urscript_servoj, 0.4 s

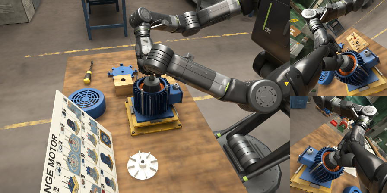R joints 65 15 -39 63 87 -84 -56, 567 -32 220, 0 23 -97, 2 97 23, 0, tips 34 65 102, 21 43 65, 6 40 63, -10 37 59, -22 37 54. L joints 66 12 -38 60 85 -84 -57, 572 18 221, 0 -22 -98, 0 98 -22, 0, tips 35 -64 103, 21 -40 60, 6 -42 67, -10 -38 59, -22 -37 54. Torso joints 306. Base. Camera 730 691 702, -14 -76 -64, -98 20 -1
servoj([1.1344, 0.2613, -0.6793, 1.0930, 1.5265, -1.4586, -0.9808]) # right
rq_move(255) # right
set_thumb([0.034, 0.065, 0.102]) # right
set_index([0.021, 0.043, 0.065]) # right
set_middle([0.006, 0.040, 0.063]) # right
set_ring([-0.010, 0.037, 0.059]) # right
set_little([-0.022, 0.037, 0.054]) # right
servoj([1.1521, 0.2095, -0.6642, 1.0438, 1.4848, -1.4739, -1.0025]) # left
rq_move(255) # left
set_thumb([0.035, -0.064, 0.103]) # left
set_index([0.021, -0.040, 0.060]) # left
set_middle([0.006, -0.042, 0.067]) # left
set_ring([-0.010, -0.038, 0.059]) # left
set_little([-0.022, -0.037, 0.054]) # left
set_torso([0.306])
set_base([0.000, 0.000, 0.0000])

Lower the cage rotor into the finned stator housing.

servoj([1.1436, 0.2354, -0.7045, 1.0933, 1.5094, -1.4502, -0.9737]) # right
set_index([0.022, 0.043, 0.065]) # right
set_middle([0.005, 0.046, 0.072]) # right
set_little([-0.021, 0.038, 0.054]) # right
servoj([1.1626, 0.1824, -0.6919, 1.0345, 1.4661, -1.4674, -0.9894]) # left
set_thumb([0.034, -0.065, 0.102]) # left
set_index([0.021, -0.044, 0.067]) # left
set_middle([0.005, -0.042, 0.067]) # left
set_ring([-0.010, -0.038, 0.058]) # left
set_little([-0.022, -0.037, 0.055]) # left
set_base([0.000, 0.000, 0.0004])
